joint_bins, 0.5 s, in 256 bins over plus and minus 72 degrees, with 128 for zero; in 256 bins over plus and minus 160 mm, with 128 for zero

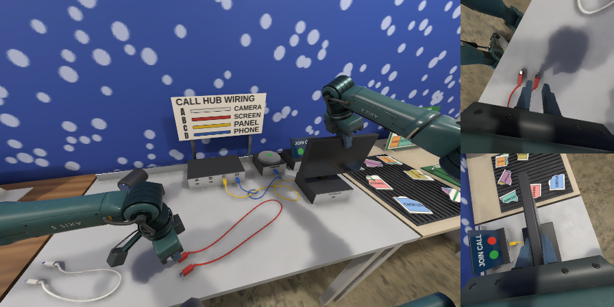R joints 99 58 -86 74 -119 110 100, 512 -522 244, -2 -50 -87, -100 4 0, 18. L joints 82 37 -94 122 -102 81 20, 356 84 61, 4 -8 -100, 91 41 0, 21. Torso joints 355. Base. Camera 118 -19 505, 83 -17 -53, -20 -98 0

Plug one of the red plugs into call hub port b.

129 128 128 128 127 129 128 1 128 128 128 128 128 128 128 48 128 128 128 128
